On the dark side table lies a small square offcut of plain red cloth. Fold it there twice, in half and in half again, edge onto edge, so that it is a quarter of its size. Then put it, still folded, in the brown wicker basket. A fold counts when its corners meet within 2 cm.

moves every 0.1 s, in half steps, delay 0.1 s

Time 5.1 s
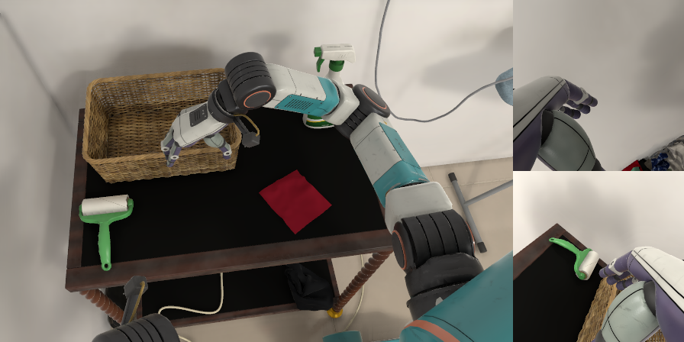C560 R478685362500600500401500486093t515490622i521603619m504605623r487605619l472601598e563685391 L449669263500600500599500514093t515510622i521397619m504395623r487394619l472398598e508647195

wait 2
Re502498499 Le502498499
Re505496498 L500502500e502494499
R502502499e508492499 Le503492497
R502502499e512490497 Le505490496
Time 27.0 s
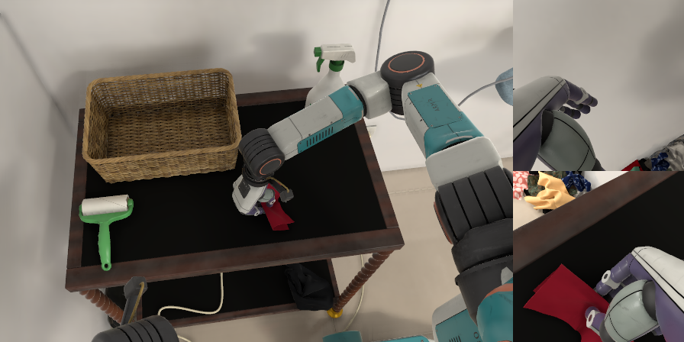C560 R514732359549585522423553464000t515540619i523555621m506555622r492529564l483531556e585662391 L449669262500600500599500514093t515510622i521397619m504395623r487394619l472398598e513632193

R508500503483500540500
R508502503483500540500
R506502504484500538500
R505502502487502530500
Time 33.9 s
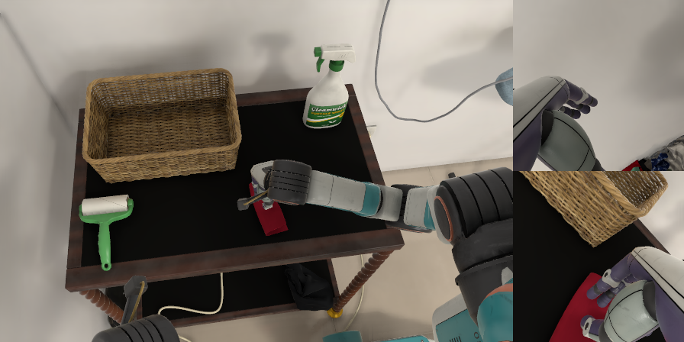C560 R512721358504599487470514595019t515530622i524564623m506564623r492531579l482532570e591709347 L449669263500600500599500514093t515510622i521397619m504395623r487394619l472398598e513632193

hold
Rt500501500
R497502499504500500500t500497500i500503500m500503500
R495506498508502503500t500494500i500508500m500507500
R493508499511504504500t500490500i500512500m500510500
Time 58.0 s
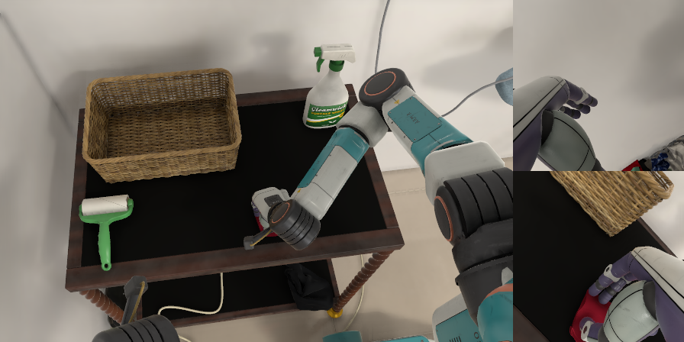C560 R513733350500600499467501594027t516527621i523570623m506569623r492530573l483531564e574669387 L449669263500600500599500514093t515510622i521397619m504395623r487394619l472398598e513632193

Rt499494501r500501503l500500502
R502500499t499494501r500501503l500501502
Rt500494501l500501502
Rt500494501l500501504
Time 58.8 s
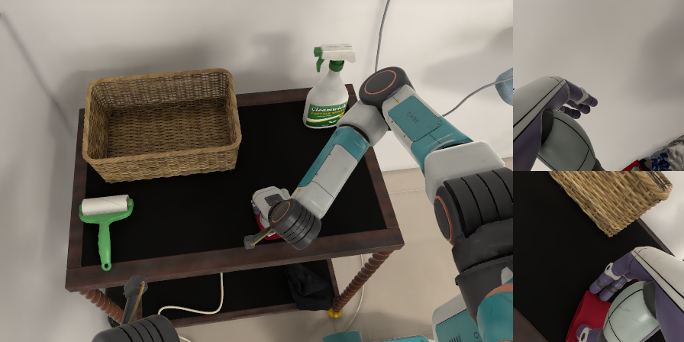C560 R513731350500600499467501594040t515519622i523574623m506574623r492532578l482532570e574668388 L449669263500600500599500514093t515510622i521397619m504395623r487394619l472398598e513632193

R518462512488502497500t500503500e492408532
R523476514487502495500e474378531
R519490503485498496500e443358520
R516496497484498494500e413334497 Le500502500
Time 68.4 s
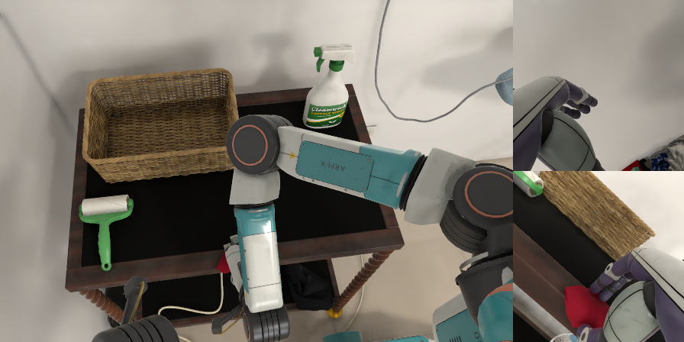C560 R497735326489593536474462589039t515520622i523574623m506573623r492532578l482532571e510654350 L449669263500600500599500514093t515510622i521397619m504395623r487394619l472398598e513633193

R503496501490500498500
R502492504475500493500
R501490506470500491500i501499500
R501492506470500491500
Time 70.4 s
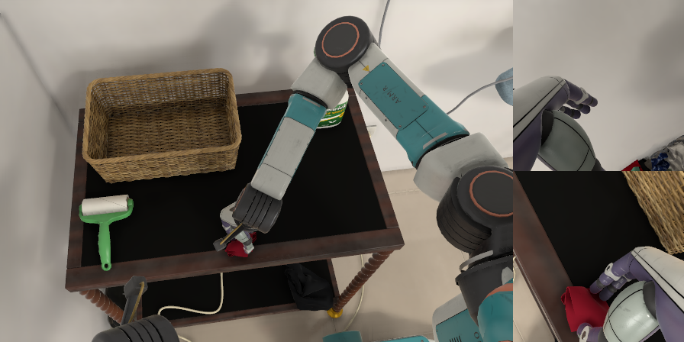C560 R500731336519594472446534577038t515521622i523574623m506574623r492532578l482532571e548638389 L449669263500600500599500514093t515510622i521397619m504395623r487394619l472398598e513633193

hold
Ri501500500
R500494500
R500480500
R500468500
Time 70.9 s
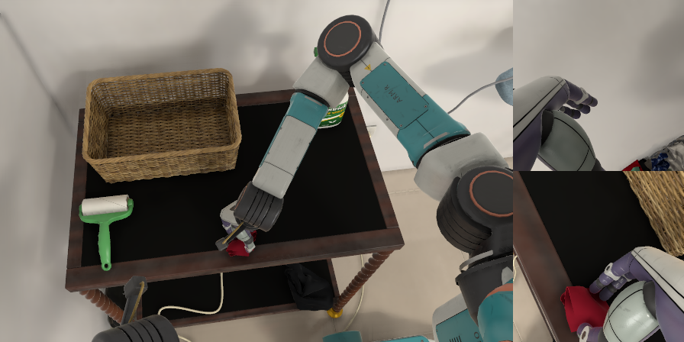C560 R500730336520594472445534576038t515521622i524574623m506574623r492532578l482532571e548638389 L449669263500600500599500514093t515510622i521397619m504395623r487394619l472398598e513633193

R502462504
R503466512497500497500
R504478529487500490500
R505490541481500487500
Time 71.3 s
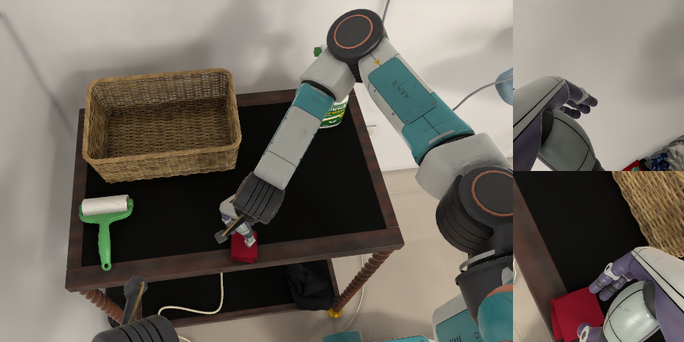C560 R500724337520594472445535576038t515521622i524574623m506574623r492532578l482532571e553636391 L449669263500600500599500514093t515510622i521397619m504395623r487394619l472398598e513633193

R504494540482500488500
R503496527487500490500
R501498513
hold
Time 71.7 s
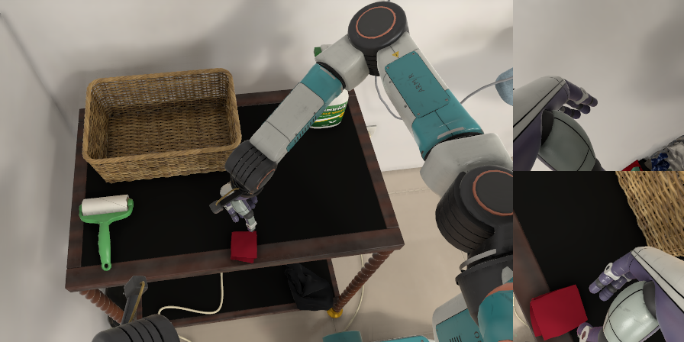C560 R502721345529587460449549570038t515521622i524574623m506574623r492532578l482532571e561635394 L449669263500600500599500514093t515510622i521397619m504395623r487394619l472398598e513633193

hold
R503504481
R506508460
R507510451
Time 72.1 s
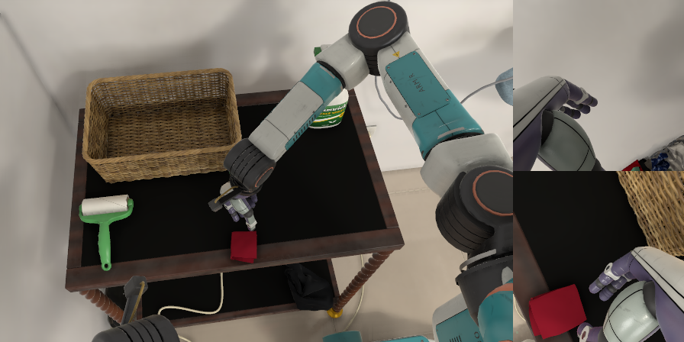C560 R502722345529587460449550570038t515521622i524574623m506574623r492532578l482532571e560635393 L449669263500600500599500514093t515510622i521397619m504395623r487394619l472398598e513633193

R509512450
R507518466
R504522483
R501526493
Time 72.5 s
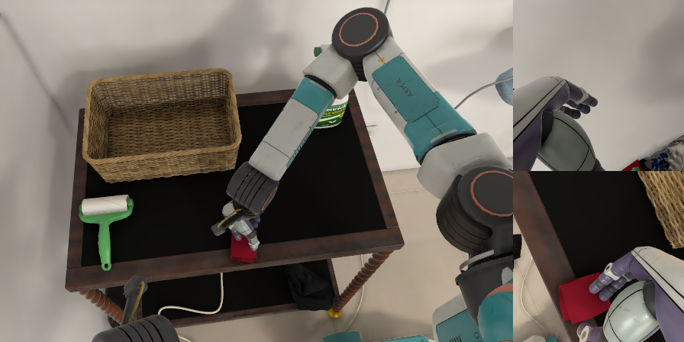C560 R503725334529587460449550570038t515521622i524574623m506574623r492532578l482532571e553637391 L449669263500600500599500514093t515510622i521397619m504395623r487394619l472398598e513633193

R501526497500498500500
R501514497500492500500
R504504494500484500500
R506500493500478500500e496494500
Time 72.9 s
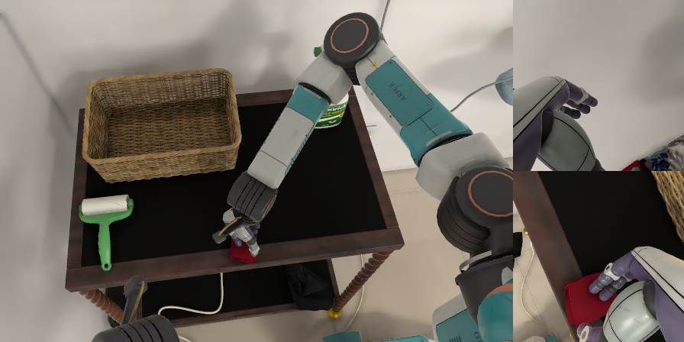C560 R503730333530587460448550570038t515521622i524574623m506574623r492532578l482532571e551638390 L449669263500600500599500514093t515510622i521397619m504395623r487394619l472398598e513633193

R505500491500474500500i499500500
R506500489498470501500
R508500488498468501500
R507500490500468500500i500501500
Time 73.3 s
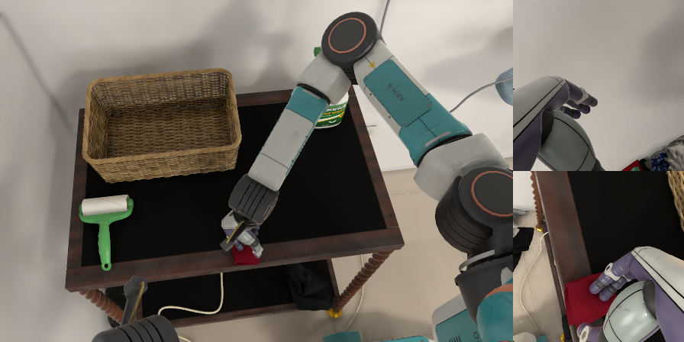C560 R505730331537587467435550557037t515521622i523573623m506574623r492532578l482532571e550637390 L449669262500600500599500514093t515510622i521397619m504395623r487394619l472398598e513633193

R506500489500468500500
R506500489500470500500
R505500491500472500500
R503500492500476500500
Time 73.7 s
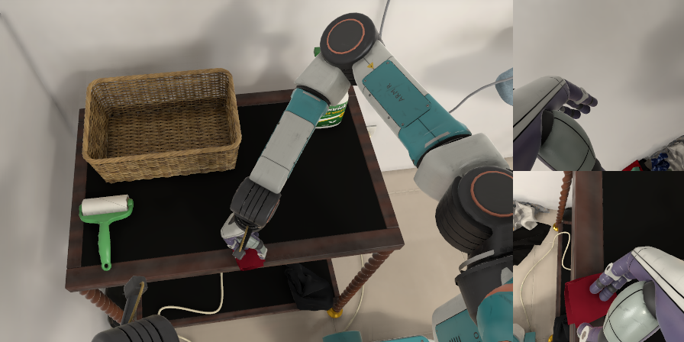C560 R506730329544587477423550540038t515521622i523574623m506574623r492532578l482532571e549638389 L449669263500600500599500514093t515510622i521397619m504395623r487394619l472398598e513633193

R503500492500482500500
R503500497499490498500i501501500
R502496499499496498500
R500482500
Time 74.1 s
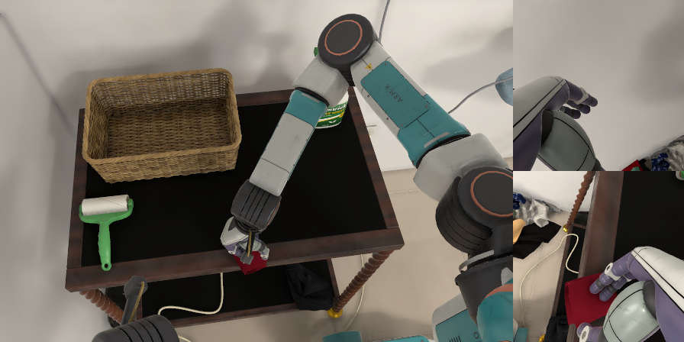C560 R507730328547587484418550529038t515521622i523574623m506574623r492532578l482532571e548638389 L449669263500600500599500514093t515510622i521397619m504395623r487394619l472398598e513633193

R500466500
R497456499500496500500
R495452498500490500500i500499500
R492456497500484500500
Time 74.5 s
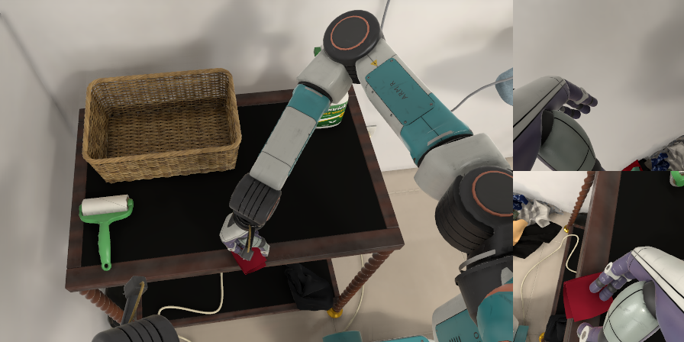C560 R507724328547587484418550527038t515521622i524575623m506574623r492532578l482532571e551636390 L449669263500600500599500514093t515510622i521397619m504395623r487394619l472398598e513633193

R492464497500482500500
R495480498
R498494501500496500500
hold
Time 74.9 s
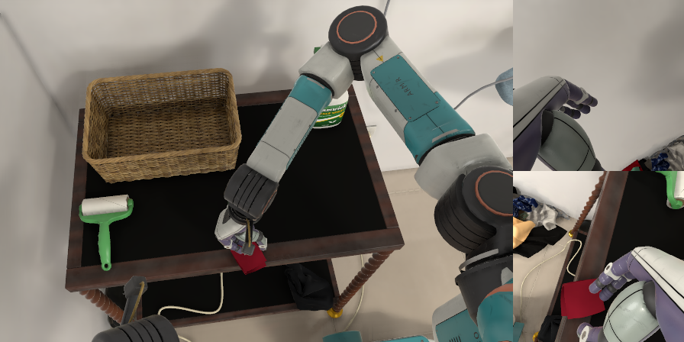C560 R505716328549587489415550518038t515521622i524574623m506574623r492532578l482532571e551635391 L449669263500600500599500514093t515510622i521397619m504395623r487394619l472398598e513633193

hold
hold
Rt500497500i499505500m500496499
Rt500487502i497515500m499487495
Rt500478501i494523497m499474484
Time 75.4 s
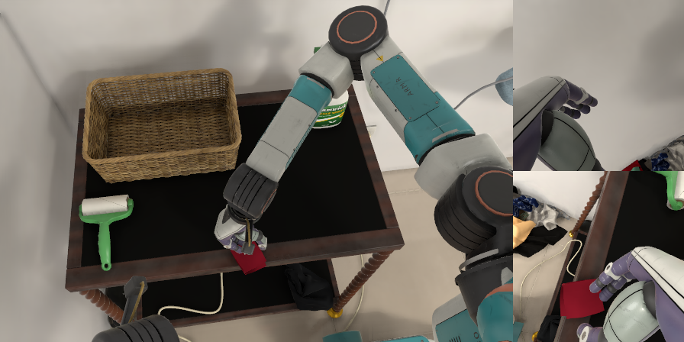C560 R505716328549587490415550518040t515520622i524577623m506572622r492532578l482532571e552635391 L449669263500600500599500514093t515510622i521397619m504395623r487394619l472398598e513633193

Rt501477500i494523496m500468469
Rt500481498i494515496m500480475
Ri498507497m500492484
Ri499502499m501496491
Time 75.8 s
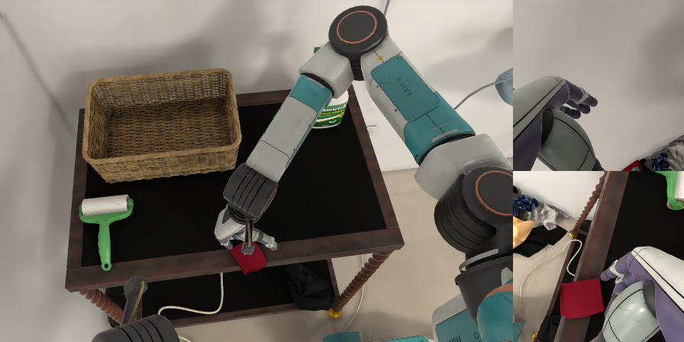C560 R505716328549587490415550518063t515493623i516602619m506540593r492532578l482532571e552635391 L449669263500600500599500514093t515510622i521397619m504395623r487394619l472398598e513633193

hold
R501500497500498500500t500501500i499499501
R497500488500486496500t500505500i499496501
R495502478501472493500t500509500i499493502e460492483
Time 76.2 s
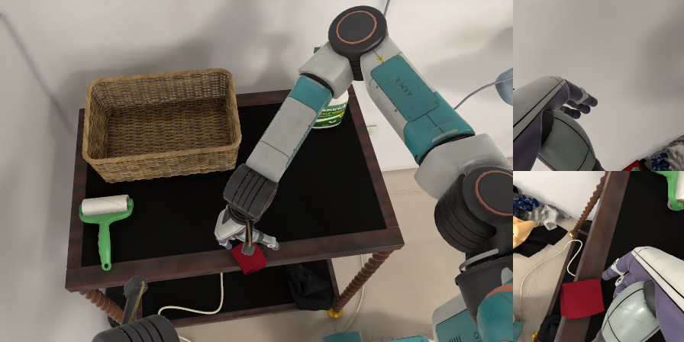C560 R505716328549587490415550517064t515491622i516603619m506536587r492532578l482532571e551635390 L449669263500600500599500514093t515510622i521397619m504395623r487394619l472398598e513633193

R493504468502460490500t500510500i500491503e446490476
R493504464503452488500t500511500e438496468
R492506462502448486500t500511500i500494501e440502467
R492506462503448488500t500511500i500493501e440502463
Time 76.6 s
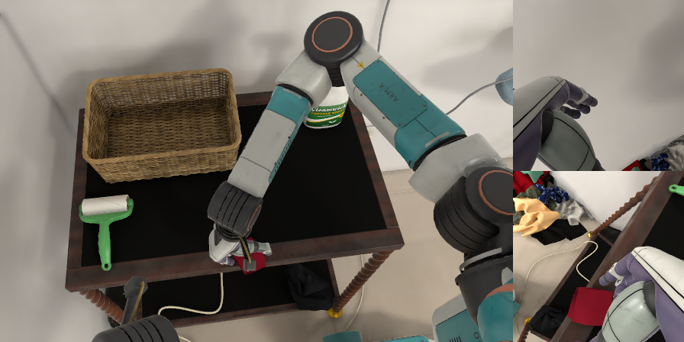C560 R503717321557582510419557490046t515504622i515593622m506536587r492532578l482532571e540634385 L449669263500600500599500514093t515510622i521397619m504395623r487394619l472398598e513633193

R493508464503448488500t500508500i500491501e441500460
R494512467503448488500t500506500i500492501
R497516473505450487500t500504500i500492501
R498518477508450488500t500504500i499491500
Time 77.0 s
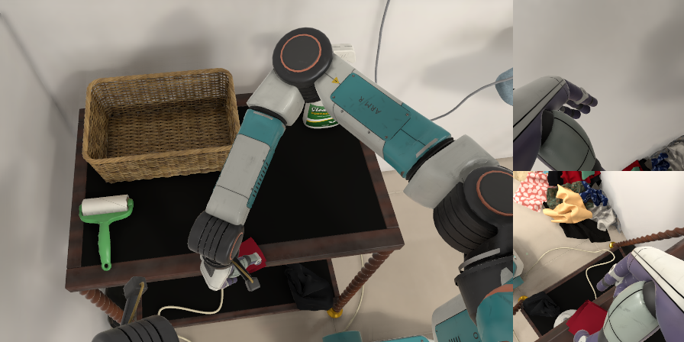C560 R502719315556576532432564464032t515513622i515584623m506536587r492532578l482532571e527634376 L449669262500600500599500514093t515510622i521397619m504395623r487394619l472398598e513633193

R502522479512452488500t500504500i499495500
R501526482517452488500t500505500
R500532485518450490500t500499500i500498500e453512442 L499500498
R500532489518450490500t500500499e456510441 L499500498
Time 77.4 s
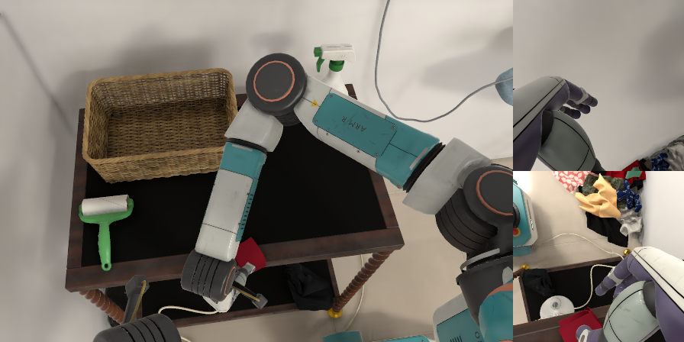C560 R502725312544565562459576449022t515519622i515577623m506536587r492532578l482532571e516637365 L449669263500600500599500514093t515510622i521397619m504395623r487394619l472398598e513633193

R501532493518452490500t500501500e461512441
R503534492516454491500t500501500i500496500
R504528494514462492500t501506499i501491499m500499498r500499497l501500498
R505520498510472493500t500501500i500501500m500500501r499500500l501500500
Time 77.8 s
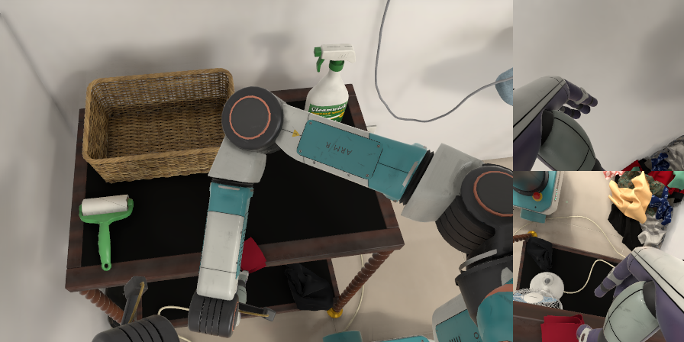C560 R501732310522553582484585449020t515519622i515573623m506536586r492532578l482532571e508640352 L449669262500600500599500514093t515510622i521397619m504395623r487394619l472398598e513633193

R504510498505484496500m500501501l500500501
Rm500501501r500500501
hold
hold
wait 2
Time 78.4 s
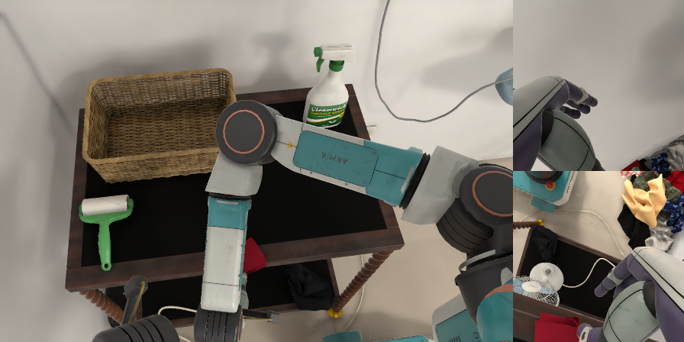C560 R501734310515550585492587451020t515520622i515575623m506537587r492531579l482532571e505642347 L449669263500600500599500514093t515510622i521397619m504395623r487394619l472398598e513633193

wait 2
R506500513
R506500524
R506500528 L500498500
R506502528 Le501492497
